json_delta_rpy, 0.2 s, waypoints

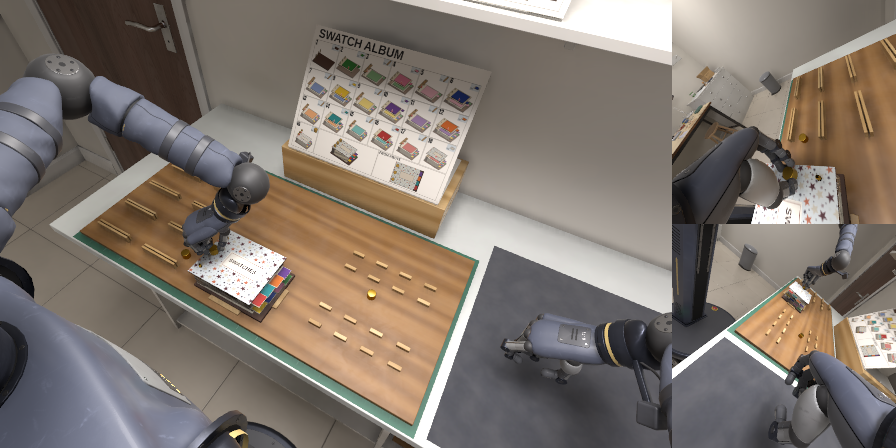R 465 -434 115, 0 0 -100, 0 100 0, 17, tips 17 24 107, 17 69 107, 6 43 74, -10 40 66, -21 39 60. L 405 211 92, -1 0 -100, 54 -84 0, 14, tips 16 -31 125, 25 -59 126, 6 -60 125, -10 -43 56, -22 -42 51. Base. Camera 92 -241 748, 58 29 -76, 48 -87 3

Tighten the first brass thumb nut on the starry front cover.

{"right": {"position": {"x": 0.0, "y": 0.2, "z": 0.0}, "thumb": {"thumb_x": -0.1, "thumb_y": -0.6, "thumb_z": 0.0}, "index": {"index_x": 0.0, "index_y": 0.1, "index_z": 0.0}, "middle": {"middle_x": 0.0, "middle_y": 0.2, "middle_z": -0.5}, "ring": {"ring_x": 0.0, "ring_y": -0.1, "ring_z": -0.7}, "little": {"little_x": 0.4, "little_y": 0.1, "little_z": -0.7}}, "left": {"position": {"x": -1.1, "y": 0.6, "z": -0.1}, "rotation": {"roll": 0.1, "pitch": 0.0, "yaw": 16.5}, "grip": 0.21, "thumb": {"thumb_x": 0.0, "thumb_y": 4.0, "thumb_z": 0.0}, "index": {"index_x": 0.0, "index_y": -3.5, "index_z": 0.0}, "middle": {"middle_x": 0.0, "middle_y": -3.5, "middle_z": 0.0}, "ring": {"ring_x": -0.5, "ring_y": 0.3, "ring_z": 0.0}, "little": {"little_x": 0.5, "little_y": 0.4, "little_z": 0.2}}}
